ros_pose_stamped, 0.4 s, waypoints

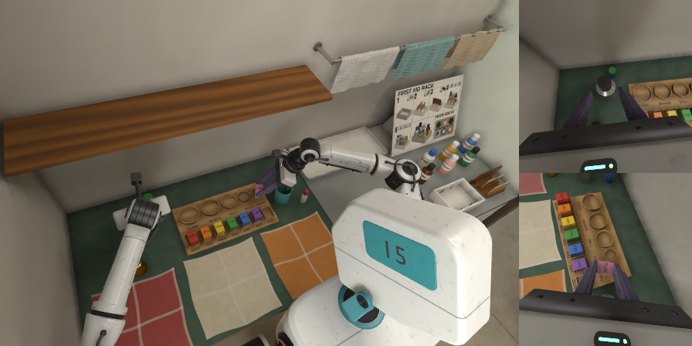R 565 -51 858, 23 44 -87, 89 -45 0, 37. L 584 350 953, 57 0 -82, 0 -100 0, 61. Base. Camera 39 354 1792, 50 -37 -79, -47 -88 12
right_pose: {position: {x: 0.5655, y: -0.0506, z: 0.8580}, orientation: {x: -0.823, y: -0.505, z: -0.221, w: 0.134}}
right_gripper: {position: 0.0374}
left_pose: {position: {x: 0.5842, y: 0.3503, z: 0.9528}, orientation: {x: 0.953, y: 0.001, z: 0.301, w: 0.001}}
left_gripper: {position: 0.0614}
base: {forward: 0.0000, left: 0.0000, turn_left: 0.000}

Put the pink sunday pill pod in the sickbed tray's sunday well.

right_pose: {position: {x: 0.5245, y: -0.0580, z: 0.8561}, orientation: {x: -0.729, y: -0.634, z: -0.195, w: 0.170}}
right_gripper: {position: 0.0315}
left_pose: {position: {x: 0.5844, y: 0.3501, z: 0.9531}, orientation: {x: 0.953, y: 0.001, z: 0.301, w: 0.001}}
